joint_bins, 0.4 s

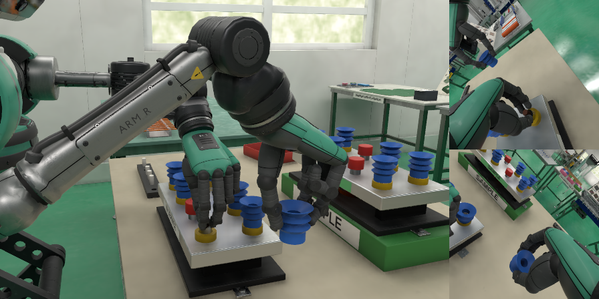R joints 9 69 27 107 79 -85 -4, 459 -444 175, -1 1 -100, 97 23 -1, 28, tips 16 24 124, 25 66 125, 6 68 125, -10 43 56, -22 42 51. L joints 95 -4 -88 81 85 -51 3, 398 -271 106, 1 -6 -100, -13 99 -6, 9, tips 15 -36 124, 24 -60 125, 6 -59 125, -10 -40 66, -22 -39 60. Torso joints 230. Base. Camera 244 -836 373, 31 92 -26, 95 -32 0

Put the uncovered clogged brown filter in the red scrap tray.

128 128 128 128 128 128 128 36 128 128 128 128 128 128 128 128 128 128 128 128 128 128 128 140 129 135 128 139 120 127 18 128 131 128 128 132 128 128 126 128 128 128 128 128 128 128 128 128 128 128
